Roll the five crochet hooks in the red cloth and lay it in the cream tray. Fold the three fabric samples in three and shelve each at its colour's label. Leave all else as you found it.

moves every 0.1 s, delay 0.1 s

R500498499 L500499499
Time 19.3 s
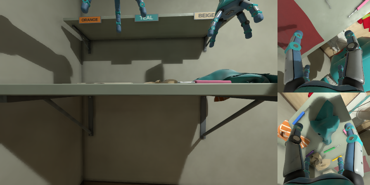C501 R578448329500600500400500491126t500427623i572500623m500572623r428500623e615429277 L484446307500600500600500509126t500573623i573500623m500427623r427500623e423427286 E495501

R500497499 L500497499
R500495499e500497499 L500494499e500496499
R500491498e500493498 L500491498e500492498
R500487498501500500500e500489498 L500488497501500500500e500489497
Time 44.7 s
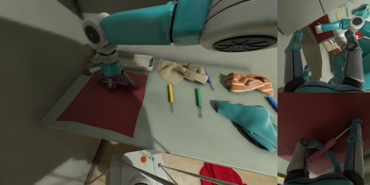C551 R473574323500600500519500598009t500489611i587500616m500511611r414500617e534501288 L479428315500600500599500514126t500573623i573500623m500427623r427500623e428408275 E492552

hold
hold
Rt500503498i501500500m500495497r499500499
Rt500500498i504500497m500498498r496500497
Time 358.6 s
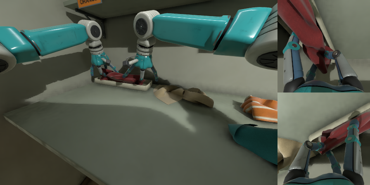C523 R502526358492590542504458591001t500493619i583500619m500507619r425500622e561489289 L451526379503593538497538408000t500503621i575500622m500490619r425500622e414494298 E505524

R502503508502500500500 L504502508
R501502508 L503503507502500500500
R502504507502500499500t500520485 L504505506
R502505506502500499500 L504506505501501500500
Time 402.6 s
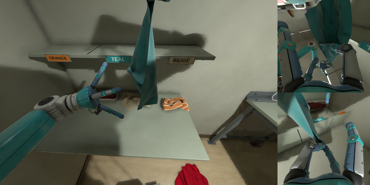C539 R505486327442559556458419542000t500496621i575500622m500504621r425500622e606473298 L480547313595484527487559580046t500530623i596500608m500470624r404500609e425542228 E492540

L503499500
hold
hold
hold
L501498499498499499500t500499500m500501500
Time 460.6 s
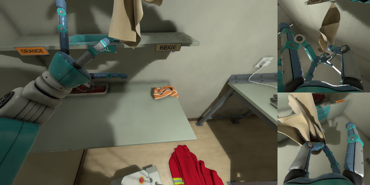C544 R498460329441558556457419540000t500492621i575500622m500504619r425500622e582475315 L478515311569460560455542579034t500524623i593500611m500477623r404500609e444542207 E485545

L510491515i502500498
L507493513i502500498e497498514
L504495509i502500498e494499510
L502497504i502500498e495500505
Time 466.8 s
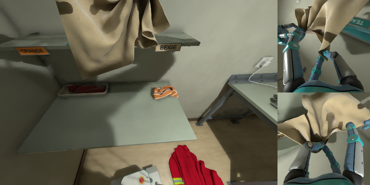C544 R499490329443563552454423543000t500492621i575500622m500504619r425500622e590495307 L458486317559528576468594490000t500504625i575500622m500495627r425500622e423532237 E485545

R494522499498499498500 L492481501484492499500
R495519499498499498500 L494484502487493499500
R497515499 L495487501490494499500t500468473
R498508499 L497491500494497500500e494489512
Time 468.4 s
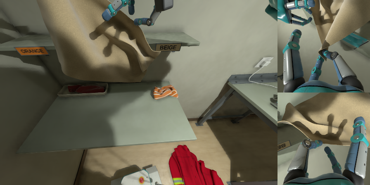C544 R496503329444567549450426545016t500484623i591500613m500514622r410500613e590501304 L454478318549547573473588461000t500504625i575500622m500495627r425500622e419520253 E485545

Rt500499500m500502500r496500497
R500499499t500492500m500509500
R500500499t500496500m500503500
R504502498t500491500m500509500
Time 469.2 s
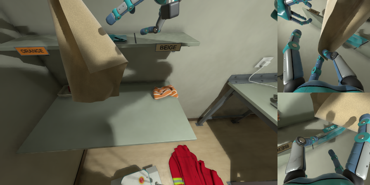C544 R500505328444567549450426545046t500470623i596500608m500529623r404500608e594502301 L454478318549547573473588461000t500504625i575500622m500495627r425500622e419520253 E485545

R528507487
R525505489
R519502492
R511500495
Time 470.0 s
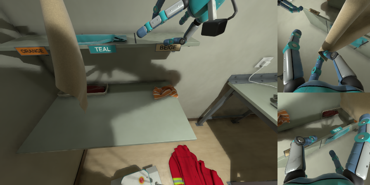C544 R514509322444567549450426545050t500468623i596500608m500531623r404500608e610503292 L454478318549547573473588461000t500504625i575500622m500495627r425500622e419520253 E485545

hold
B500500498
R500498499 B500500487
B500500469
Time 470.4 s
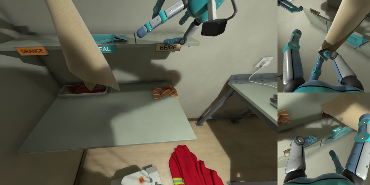C544 R514509322444567549450426545050t500468623i596500608m500531623r404500608e610503292 L454478318549547573473588461000t500504625i575500622m500495627r425500622e419520253 E485545

R502498498 L502498498 B500499452
L503498499 B500498443
B500496439
B500495442
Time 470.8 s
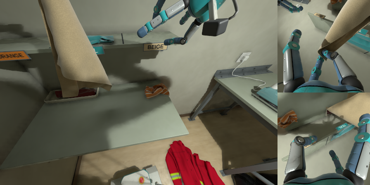C544 R514509322444567549450426545050t500468623i596500608m500531623r404500608e610503292 L454478319549547573473588461000t500504625i575500622m500495627r425500622e419520254 E485545

B501493454
B501491471
hold
R498498500 L498498498
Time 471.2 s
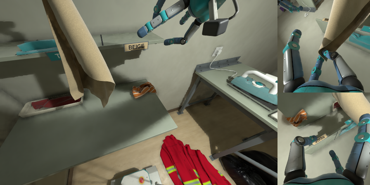C544 R514509322444567549450425545050t500468623i596500608m500531623r404500608e610503292 L454478319549547573473588461000t500504625i575500622m500495627r425500622e419520254 E485545

hold
hold
R501499499
L500499501
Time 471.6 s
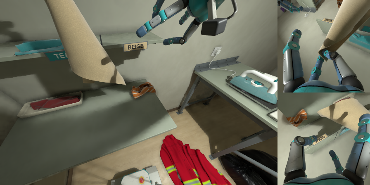C544 R514509322444567549450425545050t500468623i596500608m500531623r404500608e609503292 L454478318549547573473588461000t500504625i575500622m500495627r425500622e419520254 E485545

hold
hold
hold
hold
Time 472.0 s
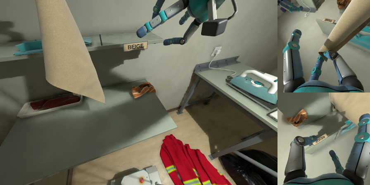C544 R514509322444567549450426545050t500468623i596500608m500531623r404500608e610503292 L454478318549547573473588461000t500504625i575500622m500495627r425500622e419520253 E485545

B500500500 E501499
E515489
E540471
E563455
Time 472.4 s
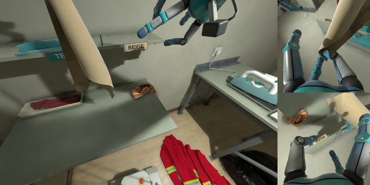C544 R515509322445567550451426545050t500468623i596500608m500531623r404500608e610504290 L455479319550547572473588461000t500504625i575500622m500495627r425500622e420520254 E486544

E569451
E552463
hold
hold
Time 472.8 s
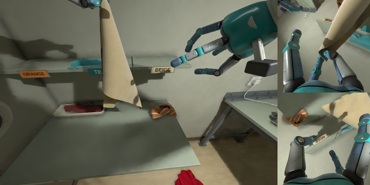C533 R539514312460567562464426556050t500468623i596500608m500531623r404500608e622508257 L480483325567547557464588469000t500504625i575500622m500495627r425500622e429524271 E501534

hold
hold
hold
hold
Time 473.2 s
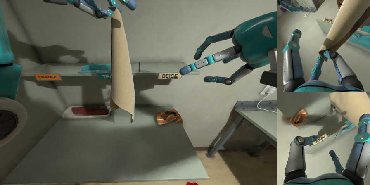C531 R542514310462567564467426558050t500468623i596500608m500531623r404500608e624508252 L484483325569547554463588471000t500504625i575500622m500495627r425500622e431525274 E503532

hold
hold
hold
hold
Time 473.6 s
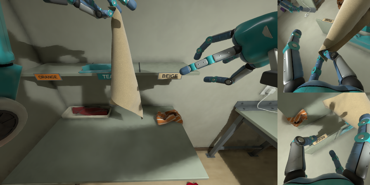C531 R542514310462567564467426558050t500468623i596500608m500531623r404500608e624508252 L484483325569547554463588471000t500504625i575500622m500495627r425500622e431525274 E503532

hold
hold
hold
hold
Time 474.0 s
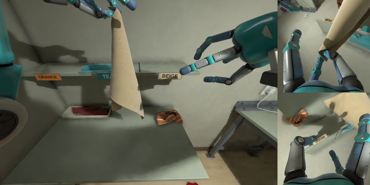C531 R542514310462567564467426558050t500468623i596500608m500531623r404500608e624508252 L484483325569547554463588471000t500504625i575500622m500495627r425500622e431525274 E503532

hold
hold
hold
hold
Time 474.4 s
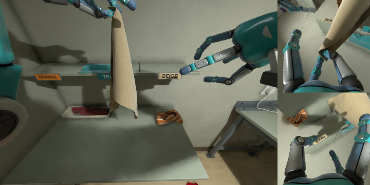C531 R542514310462567564467426558050t500468623i596500608m500531623r404500608e624508252 L484483325569547554463588471000t500504625i575500622m500495627r425500622e431525274 E503532

hold
hold
hold
hold
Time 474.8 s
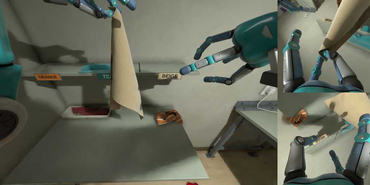C531 R542514310462567564467426558050t500468623i596500608m500531623r404500608e624508252 L484483325569547554463588471000t500504625i575500622m500495627r425500622e431525274 E503532

hold
hold
hold
hold
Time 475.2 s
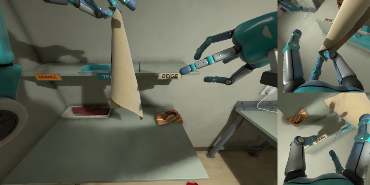C531 R542514310462567564467426558050t500468623i596500608m500531623r404500608e624508252 L484483325569547554463588471000t500504625i575500622m500495627r425500622e431525274 E503532

hold
hold
hold
hold
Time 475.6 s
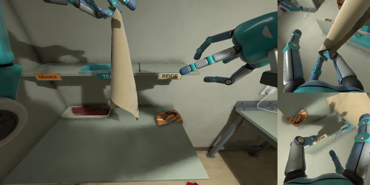C531 R542514310462567564467426558050t500468623i596500608m500531623r404500608e624508252 L484483325569547554463588471000t500504625i575500622m500495627r425500622e431525274 E503532

hold
hold
hold
hold
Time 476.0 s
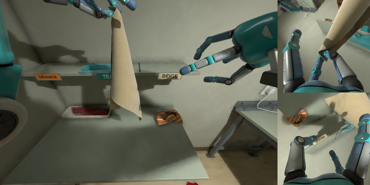C531 R542514310462567564467426558050t500468623i596500608m500531623r404500608e624508252 L484483325569547554463588471000t500504625i575500622m500495627r425500622e431525274 E503532

hold
hold
hold
hold
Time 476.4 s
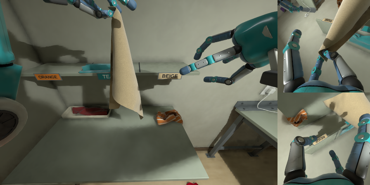C531 R542514310462567564467426558050t500468623i596500608m500531623r404500608e624508252 L484483325569547554463588471000t500504625i575500622m500495627r425500622e431525274 E503532

hold
hold
hold
hold
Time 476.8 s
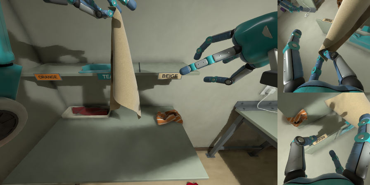C531 R542514310462567564467426558050t500468623i596500608m500531623r404500608e624508252 L484483325569547554463588471000t500504625i575500622m500495627r425500622e431525274 E503532

R498502500499499503500 L500496499e496498503
R495505502497497507500 L500492499e493494506
R493509504496496511500 L500489499e492491508
R492513506495495514500 L499486498e492489510
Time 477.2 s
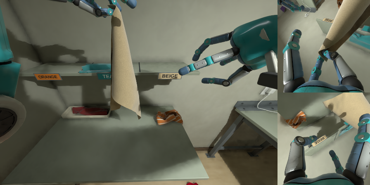C531 R541516310457566562469425559050t500468623i596500608m500531623r404500608e624510250 L484482325569547554463588471000t500504625i575500622m500495627r425500622e429524275 E503532

R492515506494495516500 L499486498e493489511
R491514506494495516500 L500485499e493488511
R491515506494495516500 L501485500e493487510
R491516506495494516500 L500485500e493487510
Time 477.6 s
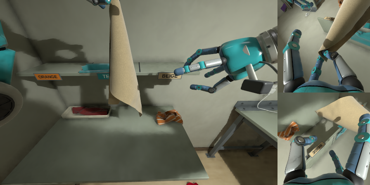C531 R537522313439559552481425563050t500468623i596500608m500531623r404500608e624515244 L484477325569547554463588471000t500504625i575500622m500495627r425500622e426519280 E503532

R491516505495494515500 L500486499e493487509
R491515505494495515500 L500485499e493487509
R490515506494495516500 L500485499e493486509
R491515506495494516500 L500486499e493486509
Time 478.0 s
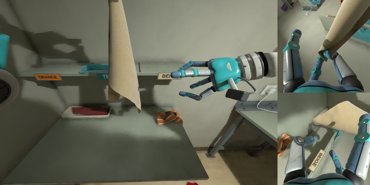C531 R532530316422547542493428569050t500468623i596500608m500531623r404500608e621520241 L484471325569547554463588471000t500504625i575500622m500495627r425500622e423513284 E503532

R491515506495494515500 L500485499e494485508
R491515506495495515500 L500484499e494485508
R491515505495495516500 L500484498e493485508
R490515505495494516500 L500485499e493485507
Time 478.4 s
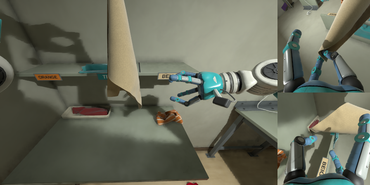C531 R528537319410530532504434575050t500468623i596500608m500531623r404500608e614526240 L484466325569548554462588471000t500504625i575500622m500495627r425500622e420507287 E503532

R490515506495494516500 L500485499e494485507
R490515506495494515500 L500485499e494485507
R490515505495494515500 L500486499e494485506
R490514505495495515500 L500486499e494485505
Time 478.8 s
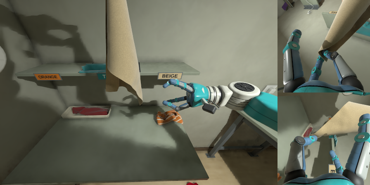C531 R524544321403510522512442581050t500468623i596500608m500531623r404500608e601534242 L484459325569547554463588471000t500504625i575500622m500495627r425500622e417500291 E503532

R492512504496496512500 L500488499e497489504
R495508503498497509500 L500491499
R497503501499498505500 L500494499
hold
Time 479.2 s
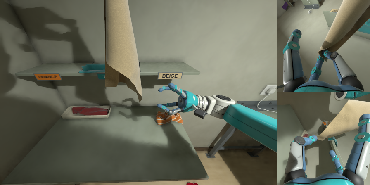C531 R520549323401492515517450585050t500468623i596500608m500531623r404500608e590536246 L484455325569548554462588471000t500504625i575500622m500495627r425500622e416495292 E503532

hold
R500499499 L500498498
hold
hold
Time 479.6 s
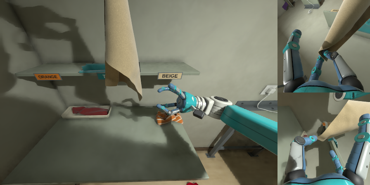C531 R520549323401491514517450585050t500468623i596500608m500531623r404500608e589536247 L484455325569547554463588471000t500504625i575500622m500495627r425500622e416494293 E503532

hold
hold
R500493499496500500500t500498500m500503500
R499487499492499500500t500496500m500504500
R498482500488498500500t500490500m500510500
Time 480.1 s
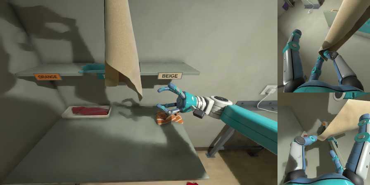C531 R520548323401491515517452586050t500468623i596500608m500532623r404500608e590536247 L484455325569547554463588471000t500504625i575500622m500495627r425500622e416494293 E503532

R497478501485497499500t500496500m500503500
R496476501484497499500t500491500m500510500
R494475501484497500500t500497500m500504500
R492475501483497500500t500489500m500512500
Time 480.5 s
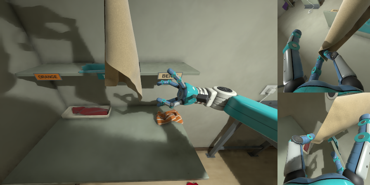C531 R518540324401495512513471595064t500461623i596500608m500538623r404500608e594534249 L484455325569547554463588471000t500504625i575500622m500495627r425500622e416494293 E503532

R491476501483497500500t500497500m500503500
R487476502484498500500t500490500m500510500e506487514
R482478502485498499500t500497500m500504500
R476484502489498499500t500489500m500512500
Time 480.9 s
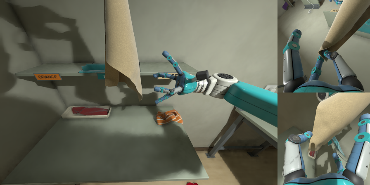C531 R514531325400498509509496599080t500453623i596500608m500546623r404500608e597529253 L484455325569547554463588471000t500504625i575500622m500495627r425500622e416495293 E503532

R472491503494499500500t500486500m500515500
R468495503
R469497502
R475498501
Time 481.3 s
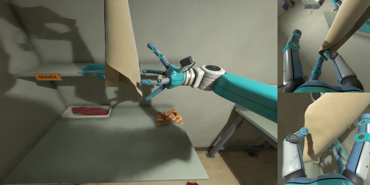C531 R502527326400500507507507599109t500438624i596500608m500561624r404500608e592527259 L484455325569547554463588471000t500504625i575500622m500495627r425500622e416495292 E503532

R482498500
R490497499
hold
hold
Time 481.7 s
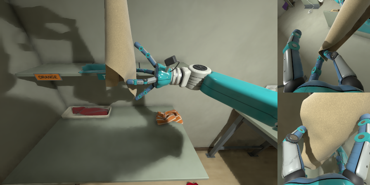C531 R494527327400500507507507599115t500436624i596500608m500564624r404500608e586527262 L484455325569547554463588471000t500504625i575500622m500495627r425500622e416495292 E503532

hold
Rt500505500m500494500
Rm500490500
hold
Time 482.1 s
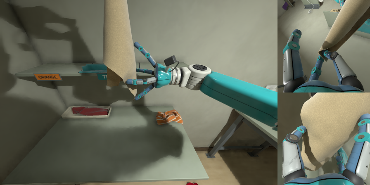C531 R494527327400500508507507599113t500437623i596500608m500563624r404500608e586527262 L484455325569547554463588471000t500504625i575500622m500495627r425500622e416495292 E503532

Rt500503500m500496500
Rm500498500
hold
Rt500503500
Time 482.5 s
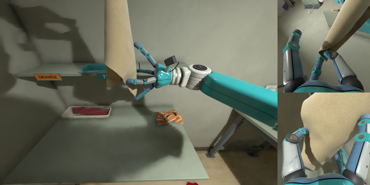C531 R494527327400500508507507599100t500442624i596500608m500555624r404500608e586527262 L484455325569547554463588471000t500504625i575500622m500495627r425500622e416495292 E503532

Rt500501500m500497500
Rt500511500i499500501m500483499r503500503
Rt500501500i501500500m500498500r501500500
Rt500511499i499500501m500486499r503500502
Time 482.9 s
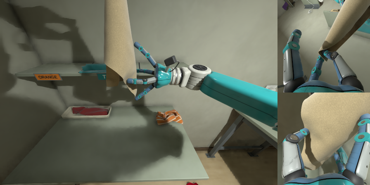C531 R494527327400500508507507599093t500445624i596500608m500551623r404500609e586527262 L484455325569547554463588471000t500504625i575500622m500495627r425500622e416495292 E503532

Rt500498500i501500500m500498500r499500499
Rt500507500m500495500
Rt500501500m500493499
Rt500517498i496500503m500474494r499500499
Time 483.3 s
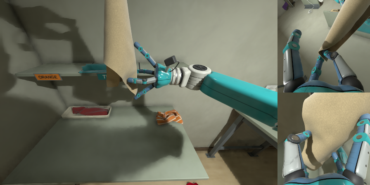C531 R494527327400500508508507599079t500450624i596500608m500543623r407500611e586527262 L484455325569547554463588471000t500504625i575500622m500495627r425500622e416495292 E503532

Rt500528493i495500504m500459483r503500502
Rt500534489i495500504m500458478r506500505
Rt500529488i495500504m500468481r506500504
Rt500519492i495500504m500482492r504500503
